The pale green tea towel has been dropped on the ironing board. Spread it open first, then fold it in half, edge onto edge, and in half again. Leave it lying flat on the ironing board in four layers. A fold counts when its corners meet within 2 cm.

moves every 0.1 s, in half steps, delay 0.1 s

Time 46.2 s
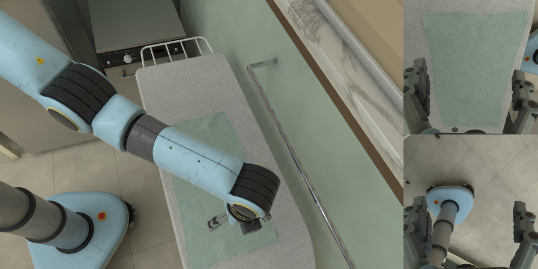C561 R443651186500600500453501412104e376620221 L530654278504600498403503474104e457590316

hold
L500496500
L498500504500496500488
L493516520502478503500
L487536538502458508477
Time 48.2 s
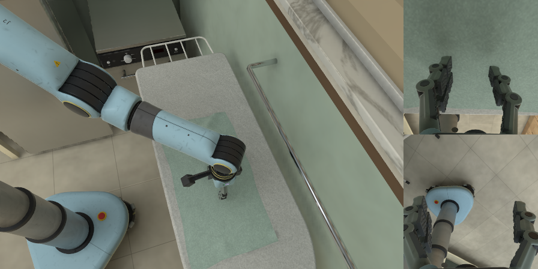C561 R443651187500600500453501412104e376620221 L523684308500600500528500404052e450608335

hold
hold
L498518501
L498536501
L499540498
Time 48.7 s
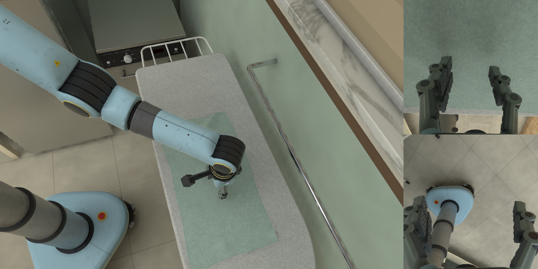C561 R443651187500600500453501412104e376620221 L523686308500600500528500404052e451607334

L502530499
L500518500
L498508501500500500491
hold
L498508501500500500490
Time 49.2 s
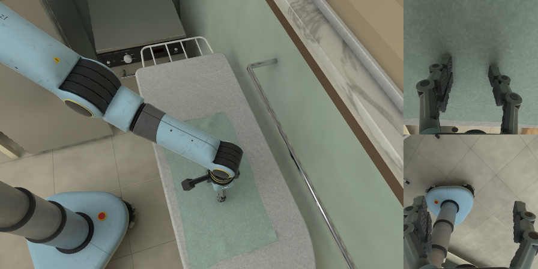C561 R443651187501600500453501412104e376620221 L523691307500600500528500404051e454603332

L498508504502500499490
L496508505502500499490
L495508503501500502490
L497510502501500502490
L497508502500500500490
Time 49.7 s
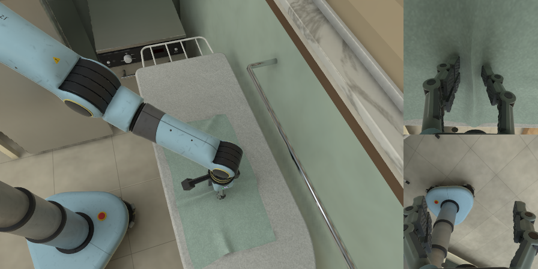C561 R443651187501600501453501412104e376620221 L523691307500600500528500404027e454603332

L495508503502500499490
L495508503500500500490
L496510500500500500493
L497508502500498500495
L497506499
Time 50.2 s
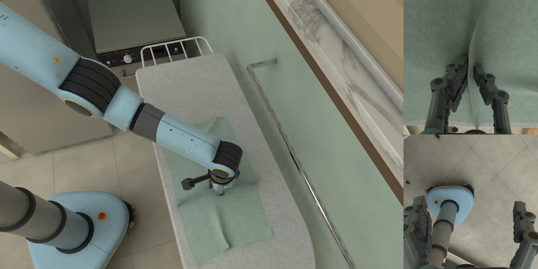C561 R443651187501600500453501412104e376620221 L523691308500600500528500404005e453604332

L498508501
R501500502
hold
L497508502500500500490
hold
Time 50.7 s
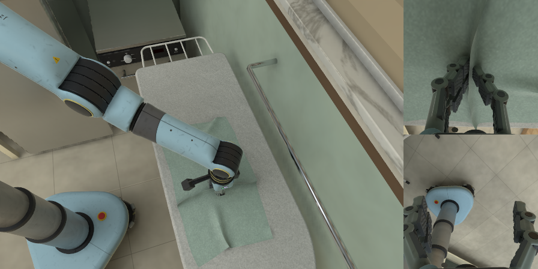C561 R443651187501600500453501412104e376620221 L523691308500600500528500404003e454604332

hold
L497484499503502505500
L498458497503502510500
L504430491502500503500
L505416488500498496500
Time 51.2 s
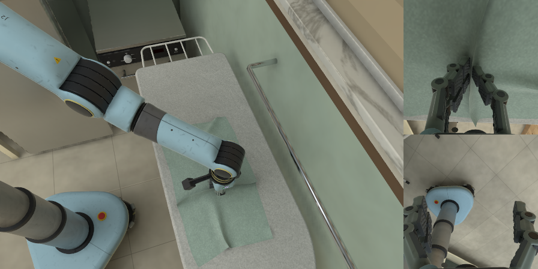C561 R444651187500600501453501412104e376620221 L523686307497600501528502404003e453605333

L504406479499500494500
L506402471
L500420500
L489448544
L476476586
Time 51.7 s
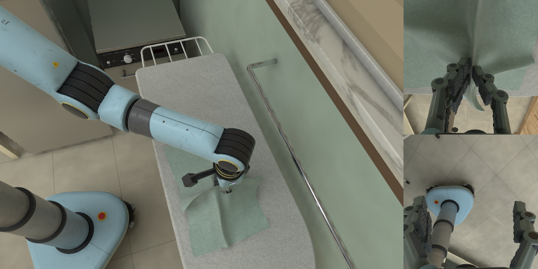C561 R444651186500600501453501412104e376620221 L524665305500600501528501404003e449610337

L470490603
L470498608498502501500
L469500606
L469500606
L469500606
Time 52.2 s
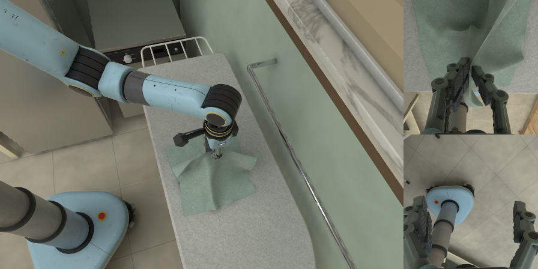C561 R443651186500600501453501412104e376620221 L517663330501600500527500404003e442617361

L471498605
L471498605501502502500
L471498605
L471498605
L471498605
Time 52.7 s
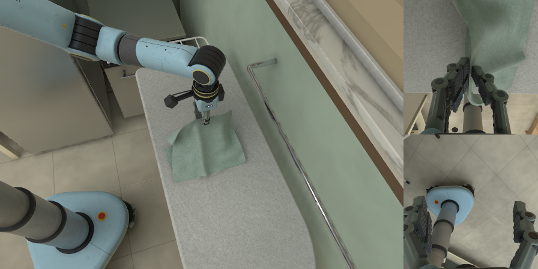C561 R443651187500600501453501412104e376620221 L510663357500600500526500403003e435612388

L471498605
L471498605500502500500
L471498605
L473498604
L473498604
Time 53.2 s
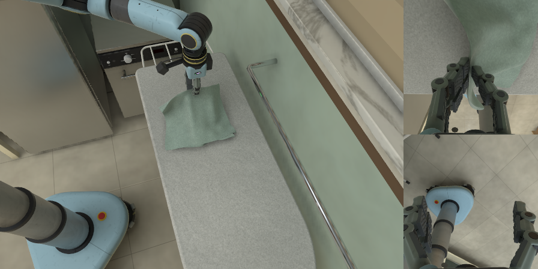C561 R443651187500600501453501412104e376620221 L503664383500600500525500403003e428594413

L473500604
L472504602500502500500
L472516600
L474532594
L478554585
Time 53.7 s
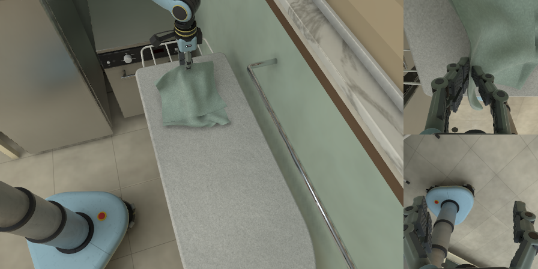C561 R443651187500600501453501412104e376620221 L496666409500600500525500403003e426574424

L481570574502500499500
L484574560
L484568549
L487554538503500501500
L489542529
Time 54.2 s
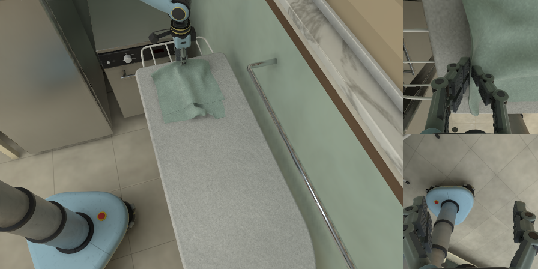C561 R443651187500600500453501412104e376620221 L492683426500600499525499403003e422589419

L494524517
L497510506
hold
hold
hold
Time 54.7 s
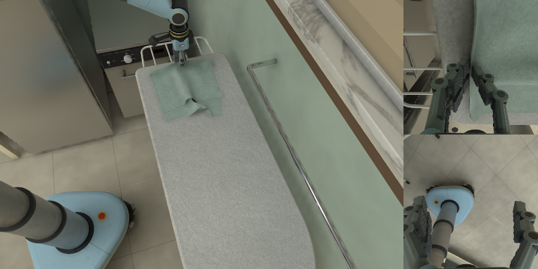C561 R443651187500600500453501412104e376620221 L492688429500600500525500403003e423592417

hold
hold
L499500498
hold
hold
L500498500
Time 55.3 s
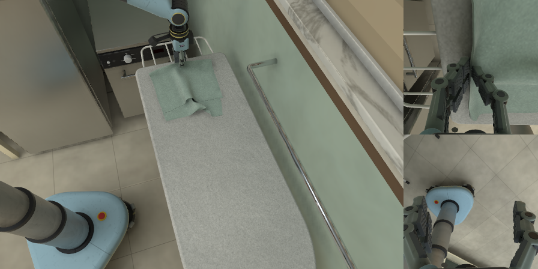C561 R443651187500600500453501412104e376620221 L492688429500600500525500403003e423592417

hold
hold
hold
hold
hold
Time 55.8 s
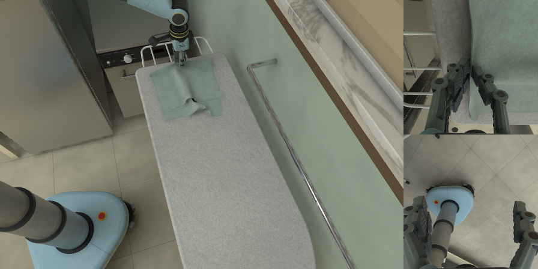C561 R443651187500600500453501412104e376620221 L492688429500600500525500403003e423592417

hold
hold
hold
hold
hold
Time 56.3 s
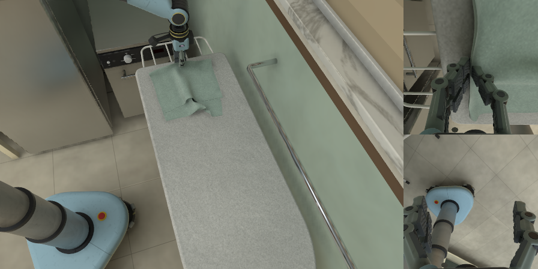C561 R443651187500600500453501412104e376620221 L492688429500600500525500403003e423592417

hold
hold
hold
hold
hold
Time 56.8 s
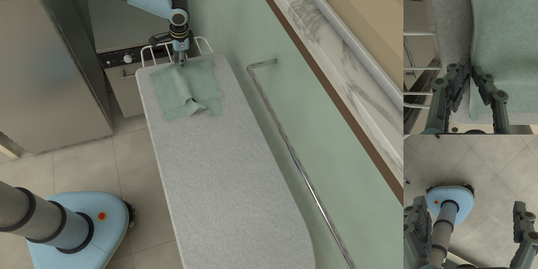C561 R443651187500600500453501412104e376620221 L492688429500600500525500403003e423592417

hold
hold
hold
L500500500500500500537
hold
hold
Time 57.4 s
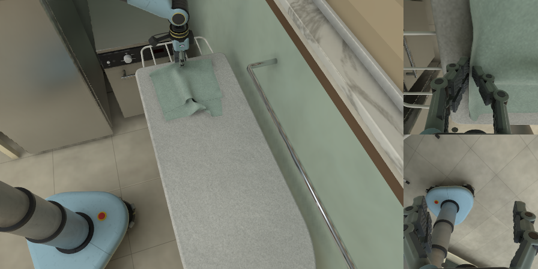C561 R443651187500600500453501412104e376620221 L492688429500600500525500403013e423592417

hold
hold
hold
L501486497
L502462496
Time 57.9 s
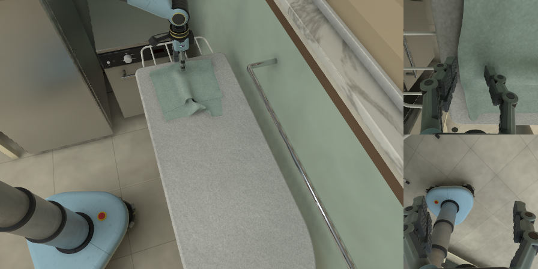C561 R443651187500600500453501412104e376620221 L492687428500600500525500403040e423591418

L514448480
L529452455500500500497
L548464432500500500493
L559480419
L563494414498498501494
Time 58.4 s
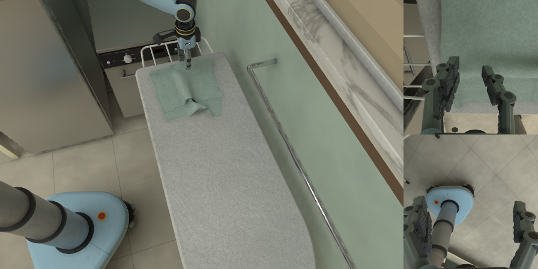C561 R443651187500600500453501412104e376620221 L500677417500600501525501403033e426590417

L562504413
L561510414500498500495
L560518412
L557520416500500500497
L552520423
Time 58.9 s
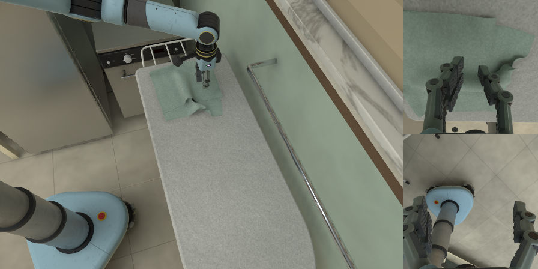C561 R443651187500600500453500412104e376620221 L516679394499600500526500403019e439604395

L545518434501500497497
L538516446501498497500
L526510462
L512504481
hold
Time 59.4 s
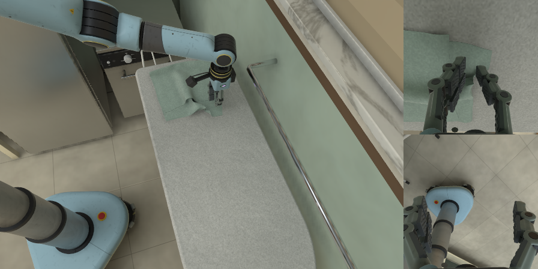C561 R444651186500600500453501412104e376620221 L525683382500600500527500404016e447605381

R498498501
hold
hold
L502522499
L503544498
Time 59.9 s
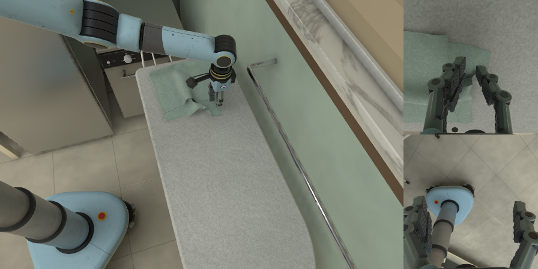C561 R443651187500600500453501412104e376620221 L525684382500600500527500404016e448605380

L502550496
L504536495
L501520497
hold
hold
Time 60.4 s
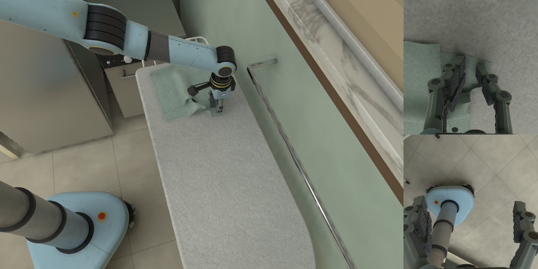C561 R443651187500600500453501412104e376620221 L526691381500600500527500404016e452603374

hold
L518502503509496483500
L535500505516492468500
L543500503515488466500
L543502503509486476500
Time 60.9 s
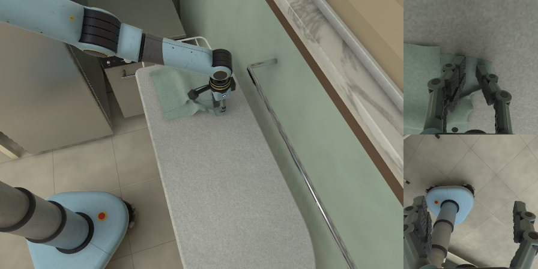C561 R443651187501600501453501412104e376620221 L531691382516598508532503405016e447608376

L545504502506486483500
L540500502506488487500
L526478501500492496500
L507456500491500505507
L481440507487512517500
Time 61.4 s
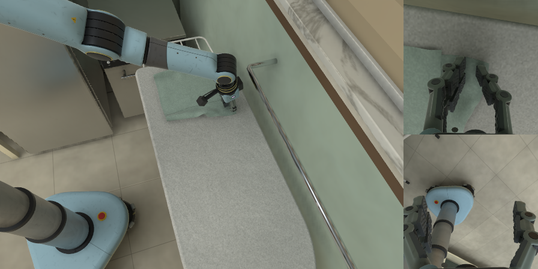C561 R444651186500600501453501412104e376620221 L539687382521597511539502408018e451605373

L454444508486526524518
L446460511492546526500
L447480512497564523517
L453490511499574519500
L457490509500578516514
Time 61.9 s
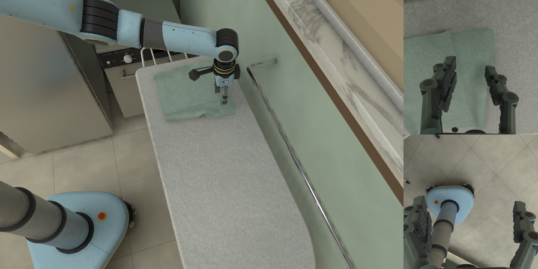C561 R443651187500600501453501412104e376620221 L527678385504600501498501400046e446604384

L461490509499578510500
L461490509500578504514
L461490509499578503500
L462490511501578502516
L462490511499578503500
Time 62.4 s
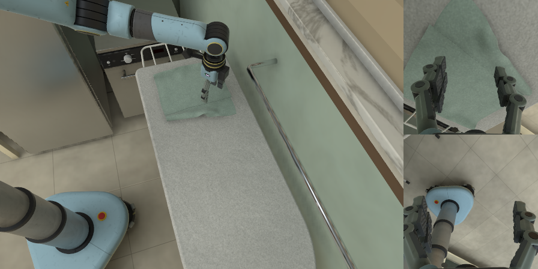C561 R443651187500600501453501412104e376620221 L517676387501600501434501425072e438605394

L459490510499576503518
L457488509498570501500
L457490509500558500500
L472494507500534500500
hold
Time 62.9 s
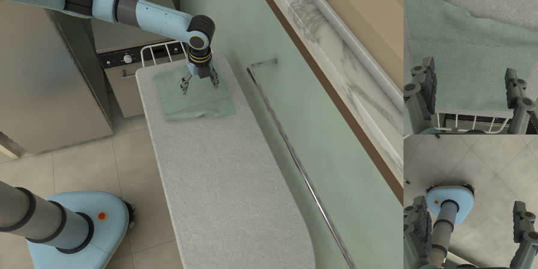C561 R443651187500600501453501412104e376620221 L507674390501600500405501470090e430602405

L500498500499502503500
hold
hold
hold
hold
hold
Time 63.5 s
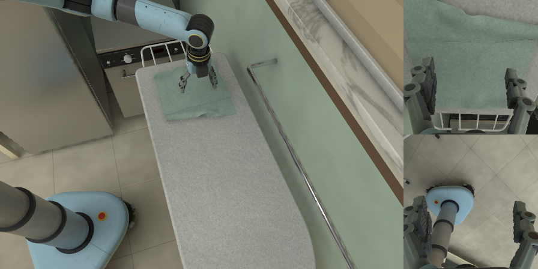C561 R443651187500600500453501412104e376620221 L507674390500600500404500471090e430602405

L499500503
hold
hold
hold
L491508524500500500505
L483518550500500500513
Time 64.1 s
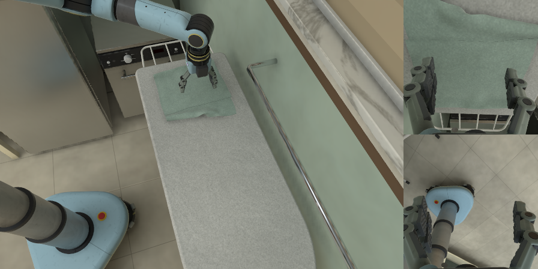C561 R443651187500600500453501412104e376620221 L507674390500600500404500471090e430601406

L473528573
L471532582499500498504
L472536579
L478540569502500499500
L484548544
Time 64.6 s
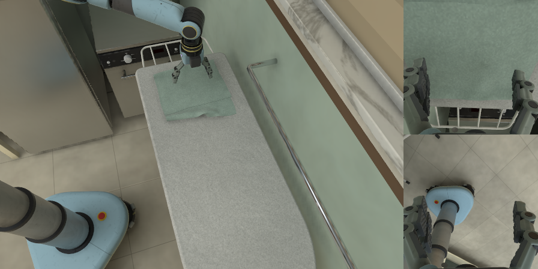C561 R443651187500600501453501412104e376620221 L501682409500600499404500471104e426597412

L490552522
L496548505
L498536501
L499520498
hold
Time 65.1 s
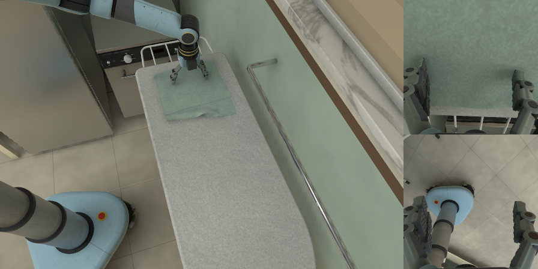C561 R443651187500600500453501412104e376620221 L500693413500600500404500470104e428603406

hold
hold
hold
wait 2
L502498499
hold
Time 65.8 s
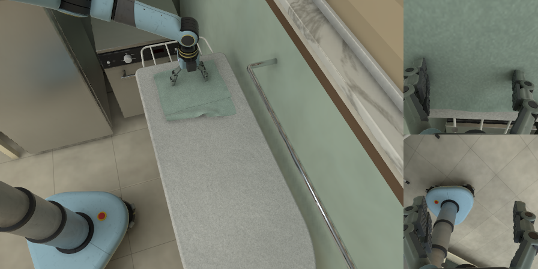C561 R443651187500600500453501412104e376620221 L500694413500600500404500470104e427603406

hold
hold
L494504517
L488506535
L482504552
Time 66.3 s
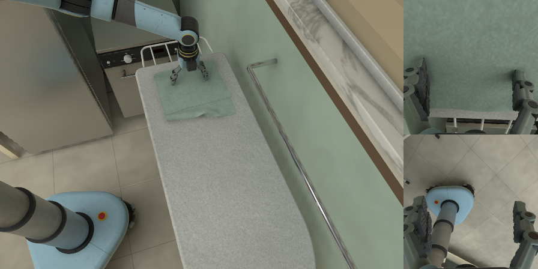C561 R443651186500600501453501412104e376620221 L499694416500600500405500470104e428602406

L481504562
L481504567
L481502562
L483502554
L488498542
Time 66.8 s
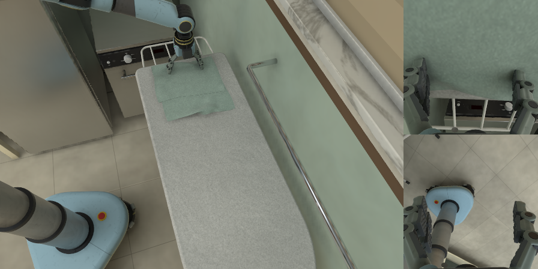C561 R443651187500600501453501412104e376620221 L495694430500600499405500470104e428599409

L494480525
L498458508
L504434495
L507426480
L517440453
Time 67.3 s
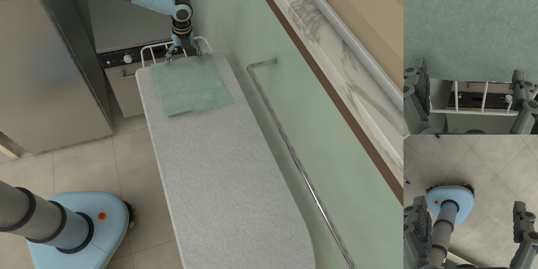C561 R443651187500600501453501412104e376620221 L495683432501600501405501470104e424589418

L523462429
L525476423
L522482431
L518486443
L513490455
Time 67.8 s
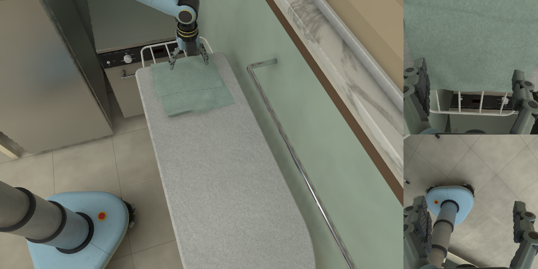C561 R443651187500600500453501412104e376620221 L500676415500600501405500470104e426589418

L508494474
hold
hold
hold
hold
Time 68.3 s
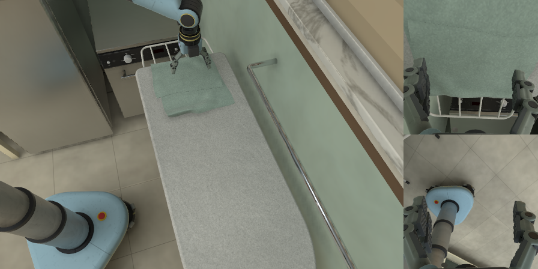C561 R443651187500600500453501412104e376620221 L501676412500600500404500470104e426590417

L503510470
L507524440
L510536418
L512542417
L509552437
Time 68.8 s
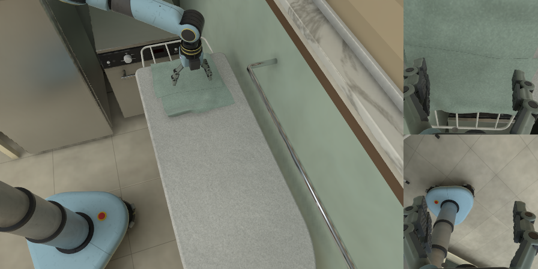C561 R443651187500600500453501412104e376620221 L503682398500600500404500470104e427601408

L505560465
L500556488
L498542497
L498522501
hold
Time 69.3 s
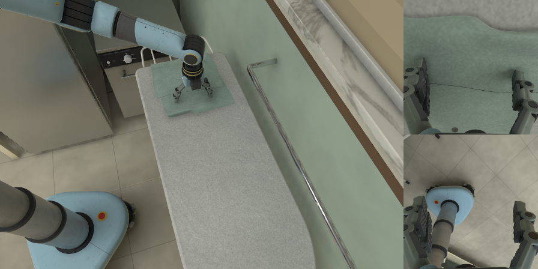C561 R443651187500600500453501412104e376620221 L503694393500600500404500470104e428609398

hold
hold
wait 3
L499500503
hold
hold
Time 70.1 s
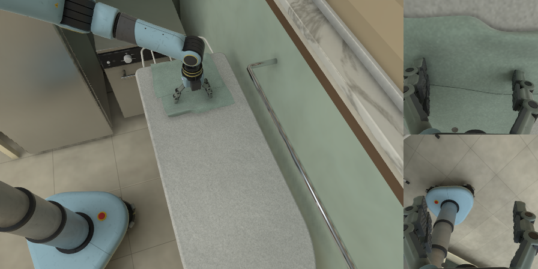C561 R443651187500600500453501412104e376620221 L503694394500600500404500470104e428609398

hold
L493502516
L489504532
L487504540
L489504537
L491504524
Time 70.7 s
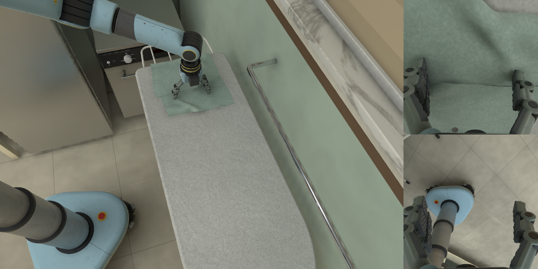C561 R443651187500600501453501412104e376620221 L502694400500600500405500470104e427607401

hold
hold
L499502503
hold
L500504500
